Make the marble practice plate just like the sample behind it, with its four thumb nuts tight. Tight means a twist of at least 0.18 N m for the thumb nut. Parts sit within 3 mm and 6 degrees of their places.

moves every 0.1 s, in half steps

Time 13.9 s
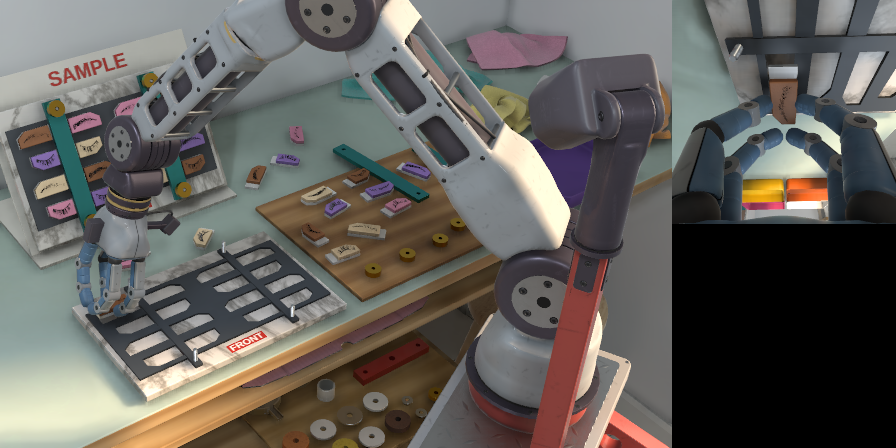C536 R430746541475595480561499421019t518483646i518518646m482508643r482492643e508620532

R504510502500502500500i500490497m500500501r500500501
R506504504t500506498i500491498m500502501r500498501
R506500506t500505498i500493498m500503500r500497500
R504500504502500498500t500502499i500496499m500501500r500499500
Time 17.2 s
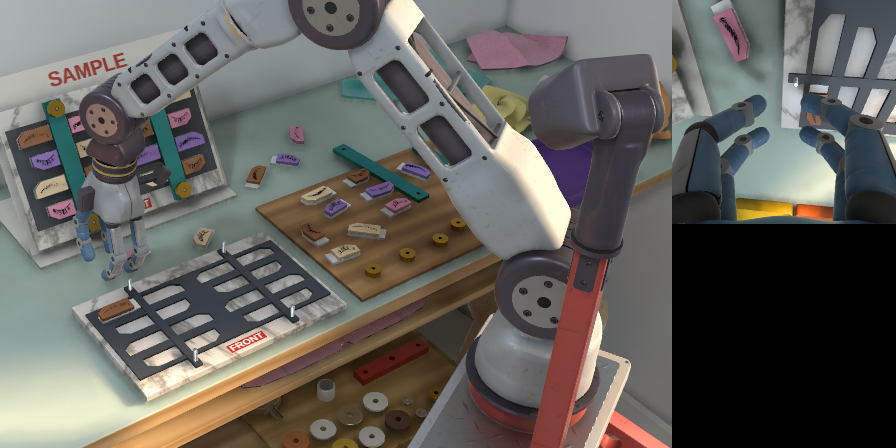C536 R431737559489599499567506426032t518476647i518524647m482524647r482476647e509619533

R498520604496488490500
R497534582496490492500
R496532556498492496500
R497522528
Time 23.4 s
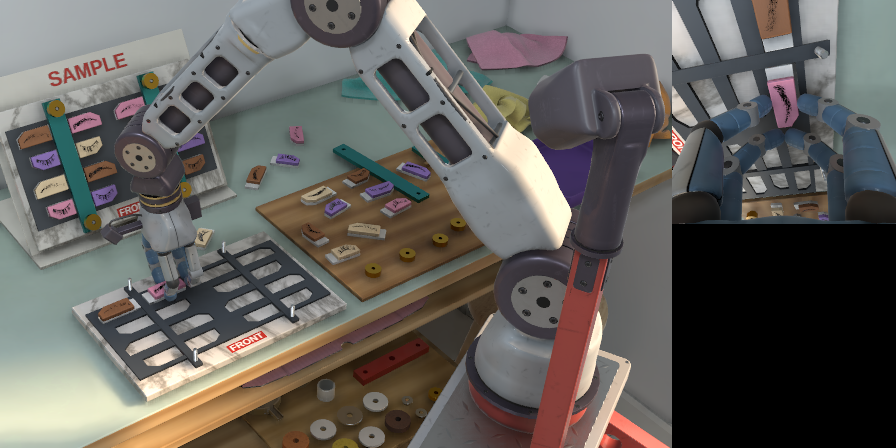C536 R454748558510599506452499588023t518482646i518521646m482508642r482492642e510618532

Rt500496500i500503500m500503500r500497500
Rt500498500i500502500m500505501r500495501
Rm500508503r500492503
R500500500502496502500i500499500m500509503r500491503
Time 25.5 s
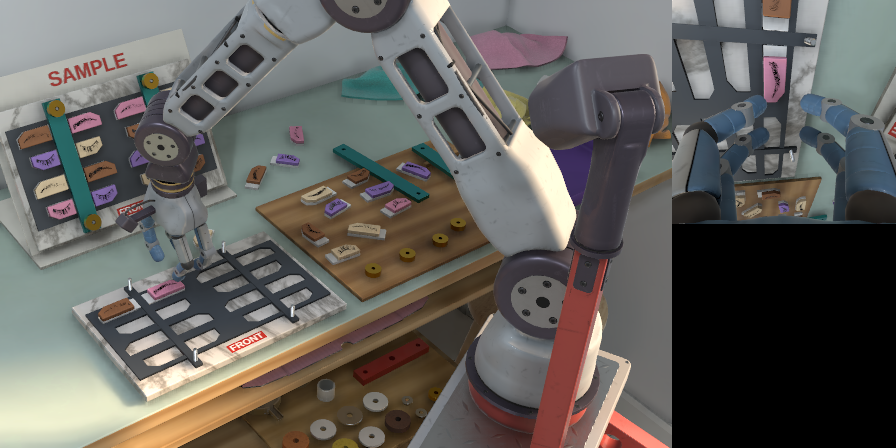C536 R454741563499599516432487573031t518476647i518524646m482524646r482476646e517612530

R553470586502472494500
R566484606502472494500
R569494617502472494500
R563496622502472494500
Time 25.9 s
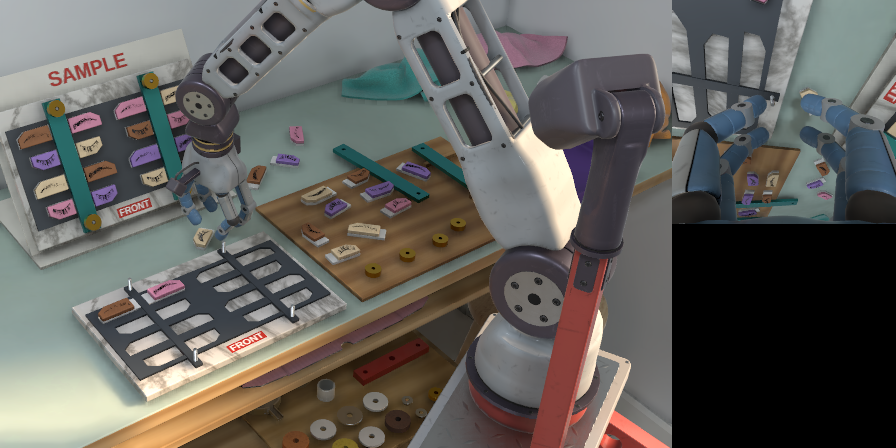C536 R468737586500599517418490556032t518476647i518524646m482524646r482476646e525609538

R557500628502472494500
R551502634502472494500
R545502634502470494500
R537498633504470496500
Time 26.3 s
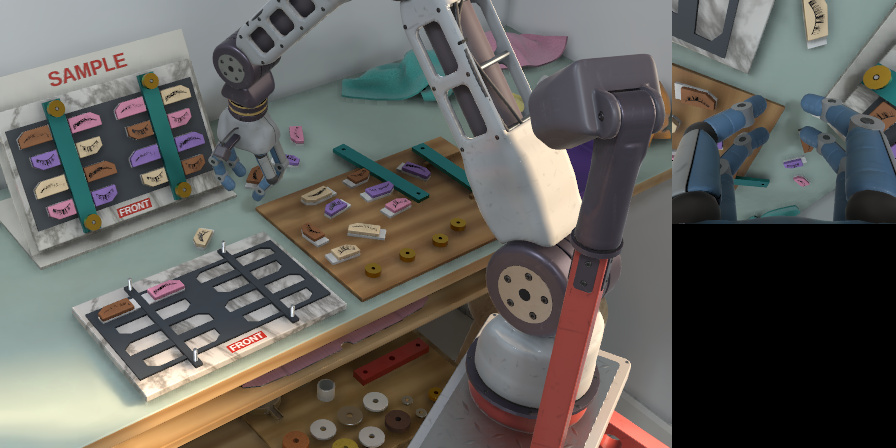C536 R477737609500598517409493541032t518476647i518524646m482524646r482476646e529612551

R531498633504472496500
R529498635504472494500
R531502635504472494500
R533504635506472496500
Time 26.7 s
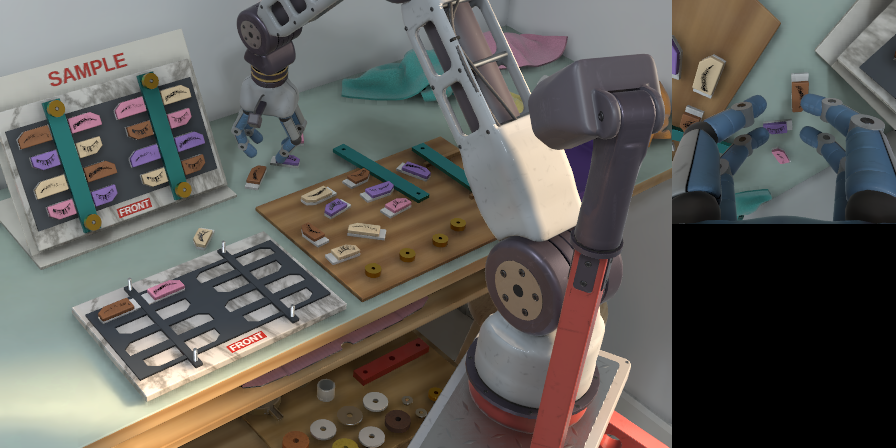C536 R484737637500598519402496522032t518476647i518524646m482524646r482476646e532620565

R535504635506472496500
R537502635506472496500
R533510633506472496500
R527518627506472496500
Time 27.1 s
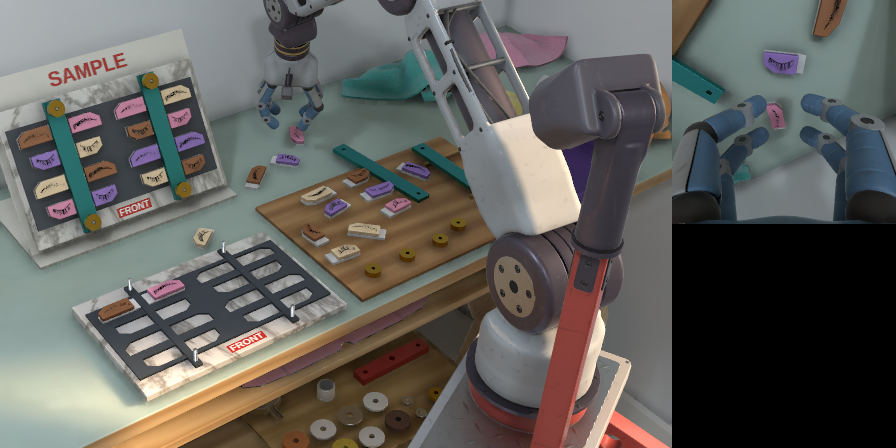C536 R492738667499598522400499500032t518476647i518524646m482524646r482476646e535631579

R520526605504476498500
R515522575504484498500
R508514540502492500500
R503506516
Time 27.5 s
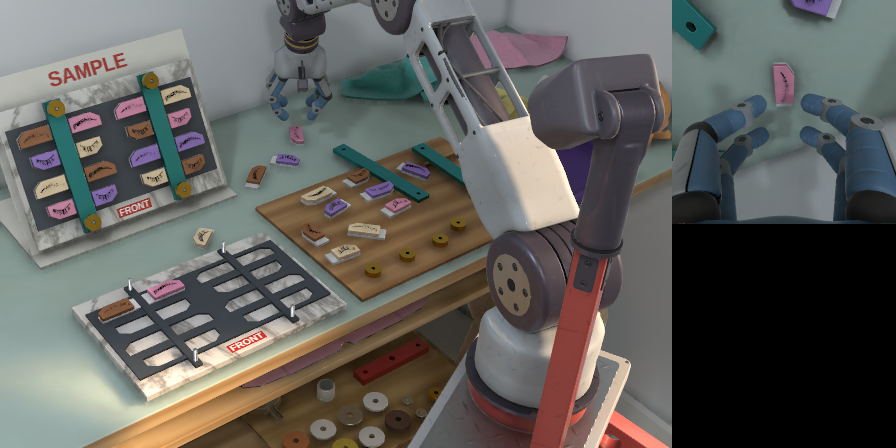C536 R495742680497597523401500489032t518476647i518524646m482524646r482476646e536643589

hold
R500500498502500500500
hold
hold
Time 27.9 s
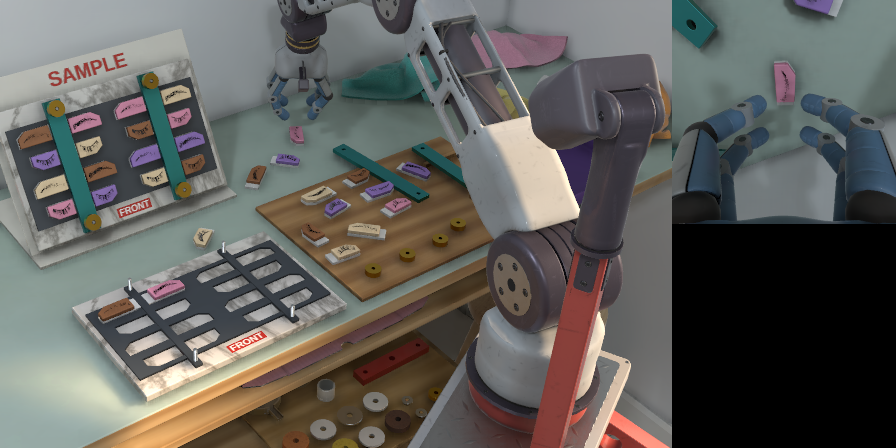C536 R495742680497597524401500489032t518476647i518524646m482524646r482476646e536642589

R498522496
R496542494
R498552494
R500540498t500502500i500499500m500499500r500501500
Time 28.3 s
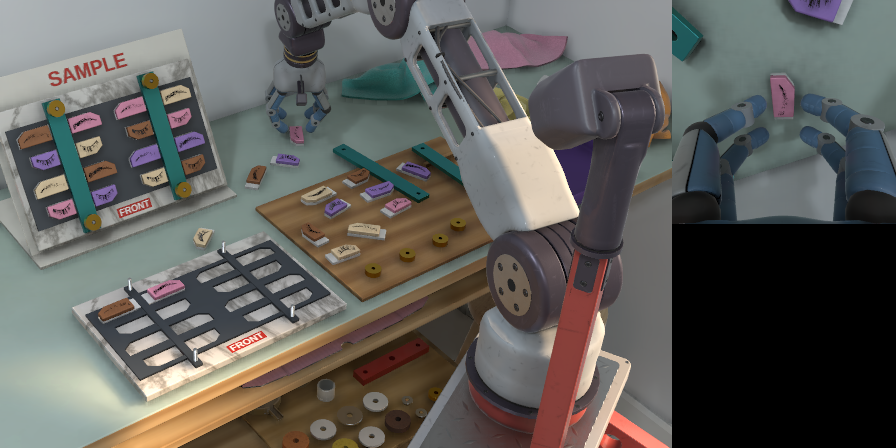C536 R494750679498597524401500489032t518476647i518524646m482524646r482476646e535645590

R502526500t500505500i500496500m500496500r500504500
R500514502
R500506500t500505500i500496500m500496500r500504500
R500504500i500496500m500496500r500504500
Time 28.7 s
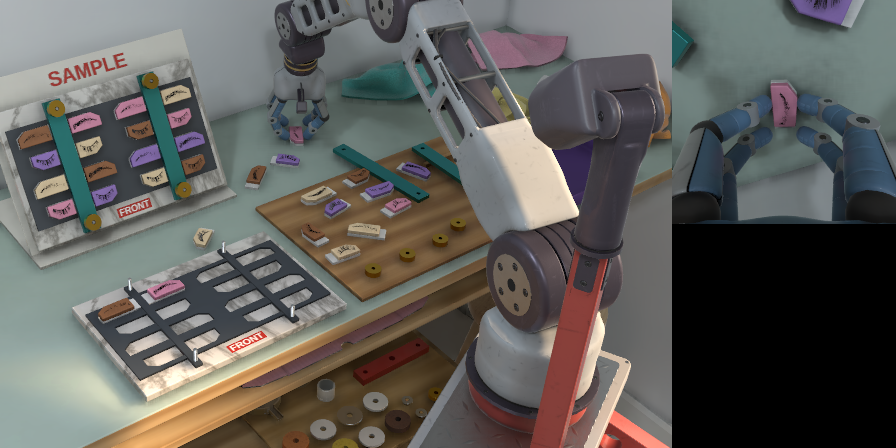C536 R495752680497597524401500489022t518482647i518520646m482520646r482480646e534647591

Ri500496500m500496500r500504500
Rt500502499i500497499m500497499r500503499
Rt500506497i500492497m500493497r500506497
R500492498500502500500t500508497i500489496m500491497r500509497
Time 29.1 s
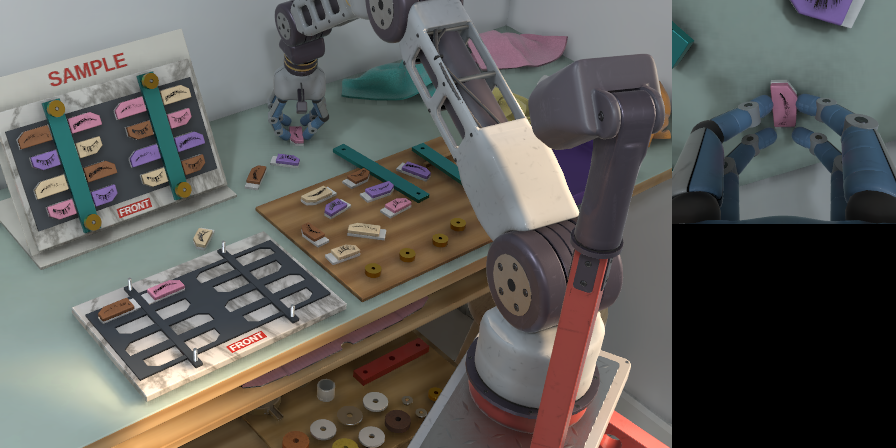C536 R495752680497597524401500489020t518483646i518519646m482514645r482486644e534647591

R498474496500508500500
R495452486498518500500t500508498i500489497
R491436468498526500500m500498499
R482436437498530500500
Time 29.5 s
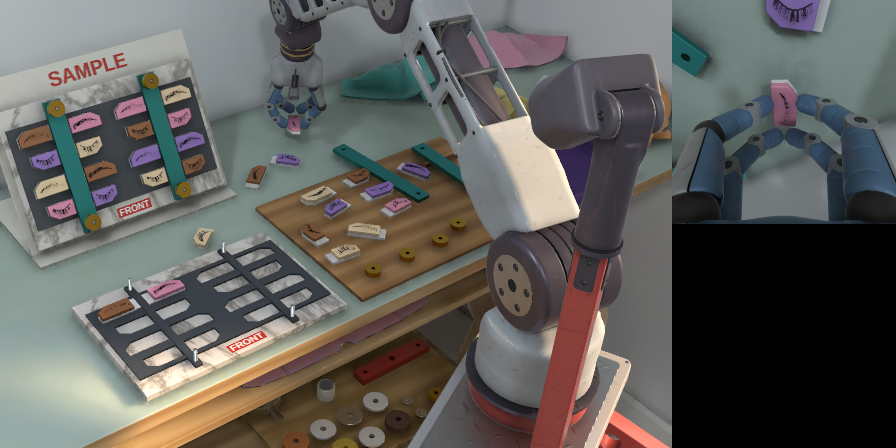C536 R493742675500597523400500503019t518484646i518519646m482508643r482492643e534642587

R472452401498532500500i500488496
R467472375498532498500
R469486363498532498500i500489496m500501500
R469492361496532500500t500507497r500499500
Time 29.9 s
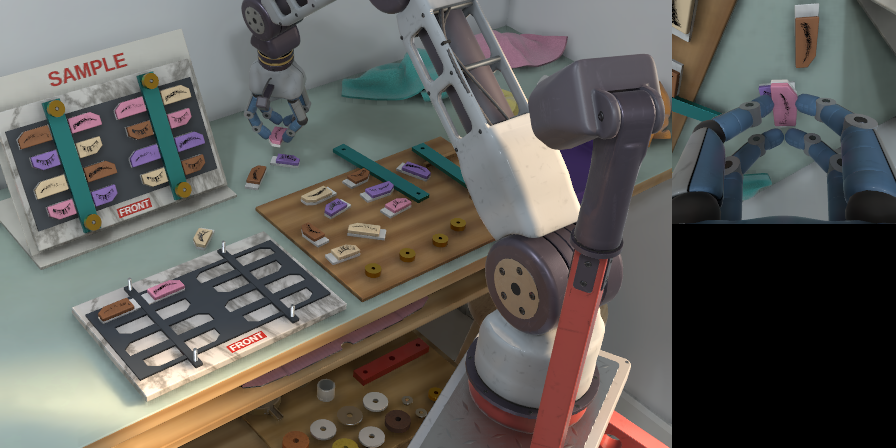C536 R487737650506597522403500525019t518484647i518519646m482508643r482492643e531628573

R469494361496534500500i500490497m500501501
R465496363496534500500
R463498363498532500500t500508497i500489496m500499500r500501500
R463502363498532502500
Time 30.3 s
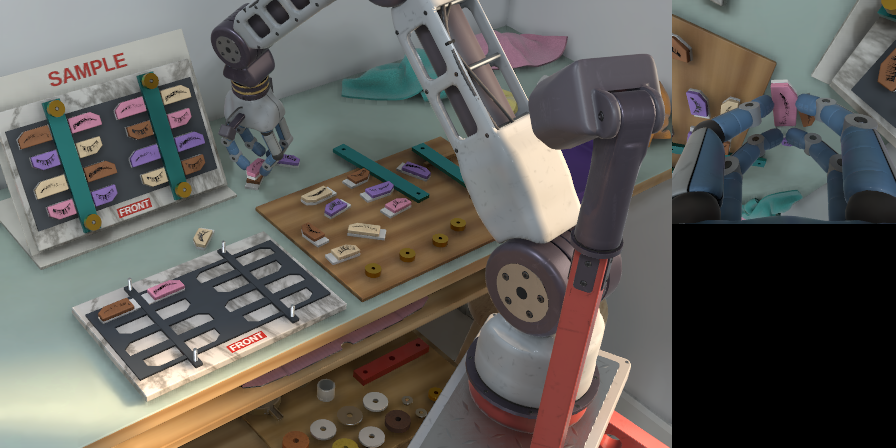C536 R481736626509598519410500544019t518484646i518519646m482509643r482491643e527619559

R461504361496532502500
R463506363496532500500
R467504365496532500500
R471508365498534502500
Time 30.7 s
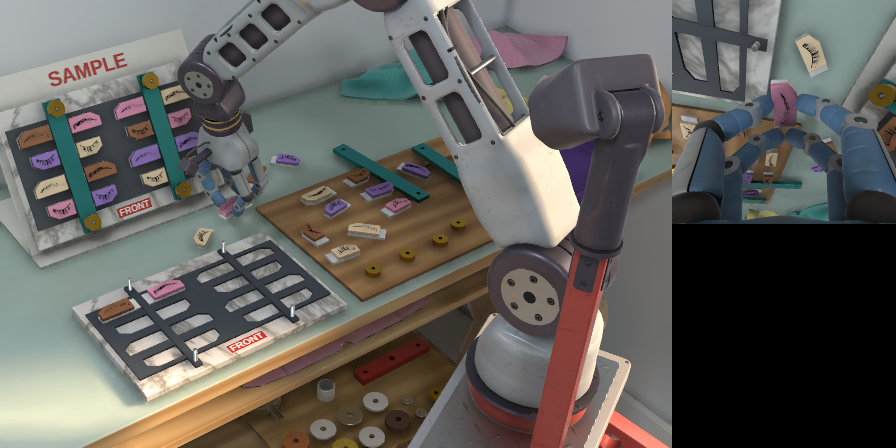C536 R473737595513598515424500565019t518484646i518519646m482508643r482492643e523614546

R473514363496534502500
R477520377496530500500
R486518404498522500500
R492514440498514502500
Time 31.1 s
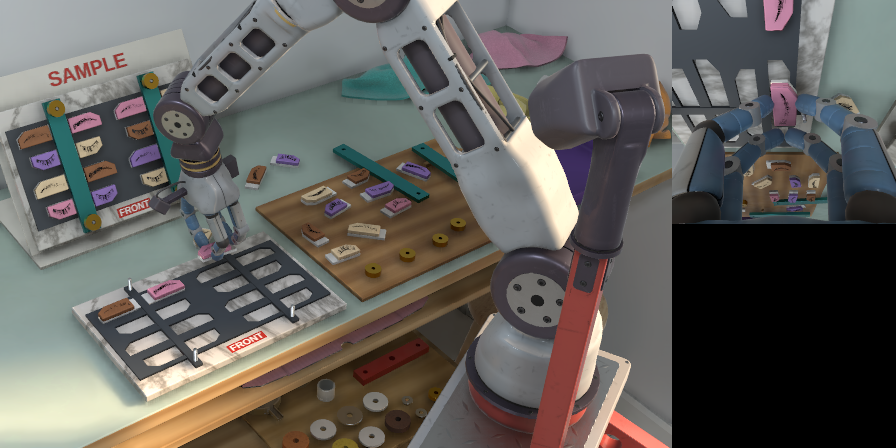C536 R469741572515598512437500578019t518484646i518519646m482508643r482492643e520612536

R497506472
R498502494498502500500
hold
hold
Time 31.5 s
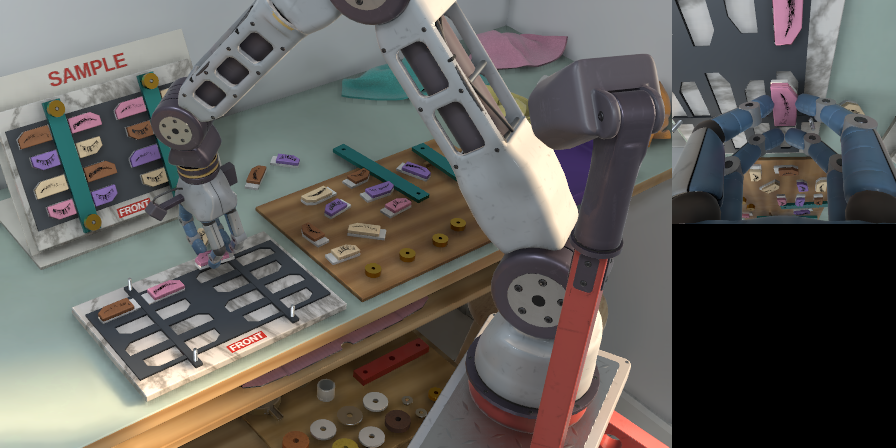C536 R468741570515598511439500579019t518484646i518519646m482508643r482492643e519612535

R500514500502500498500
R500528500504500496500
R500534498
R502526500
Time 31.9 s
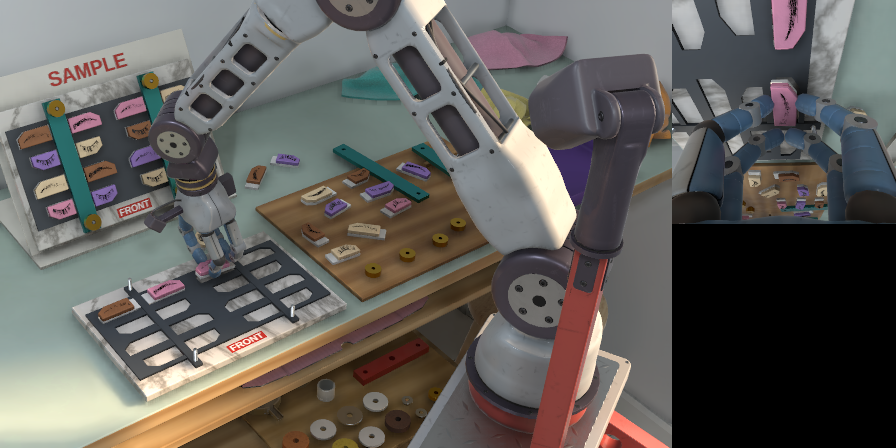C536 R468746570516598512439500579019t518484646i518519646m482508643r482492643e516615535

R502516502
R504506504i500488496m500499500
R504502506
R506500506t500506498i500491497
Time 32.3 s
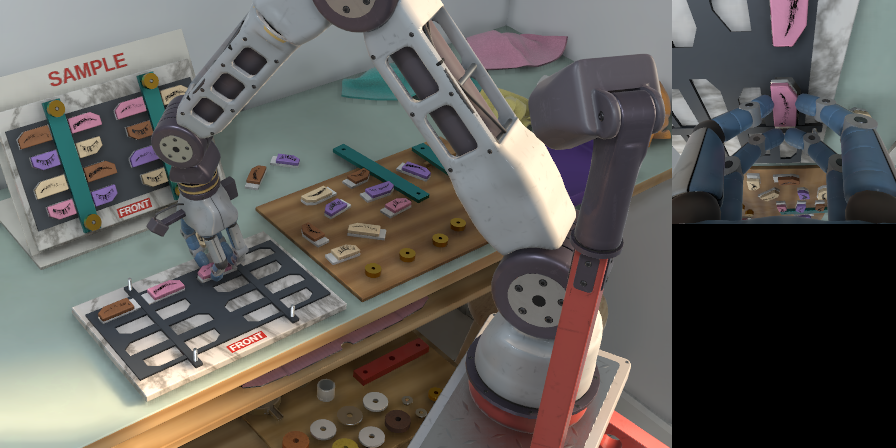C536 R469748571516598512439500579019t518484646i518519646m482508643r482492643e515615536

Rt500502499i500497499
R502500502t500499500i500501500m500501500
Rr500499500
Rt500499500i500501500m500502500r500498500
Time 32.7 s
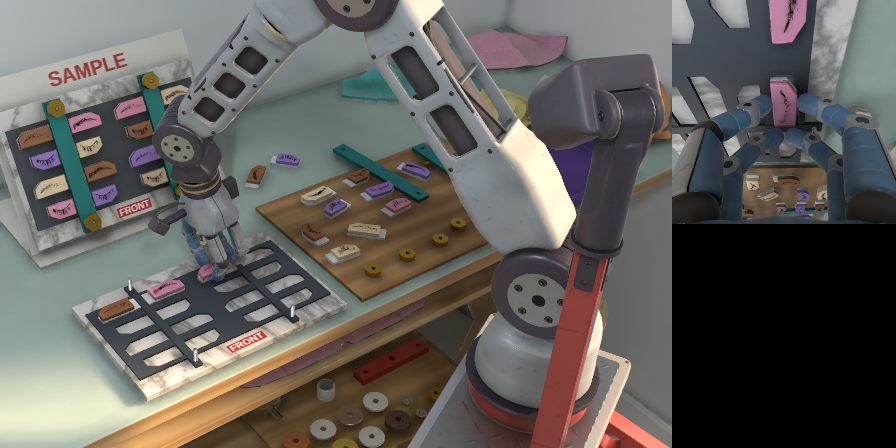C536 R469748571516598512439500579022t518482646i518520646m482508643r482492643e515615537

Rt500499500i500501500m500502500
Rt500497500i500503500m500504500r500496500
hold
Rm500507502r500493502
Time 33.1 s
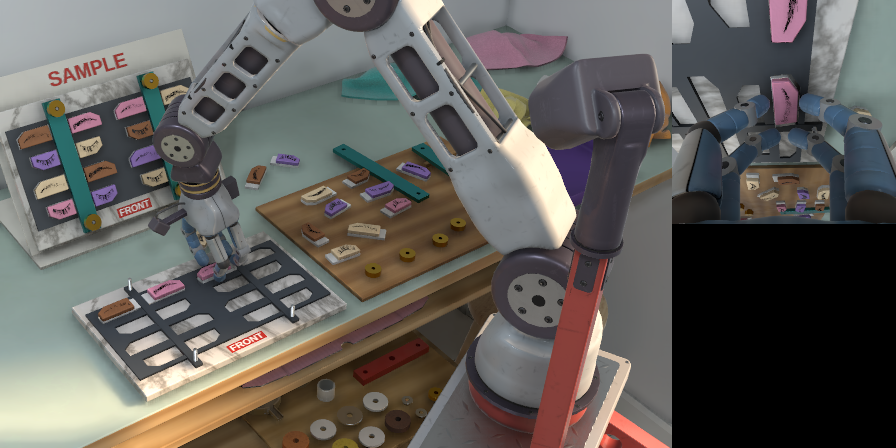C536 R469748571516598512439500579028t518479647i518523646m482512643r482488643e516615537

Rt500499500i500501500m500508503r500492503
R502500500502504500500i500499500m500508503r500492503
R506498498518524499500
R512496498532542499500m500503501r500497501
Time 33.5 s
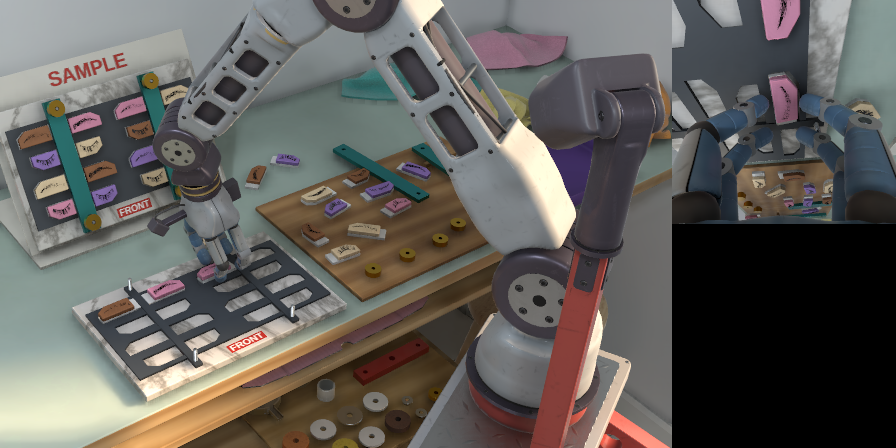C536 R470748571518597518447494585028t518478647i518523646m482520646r482480646e515615536

R506496500528534499500
R498498506
R492500510m500501500r500499500
R492500512
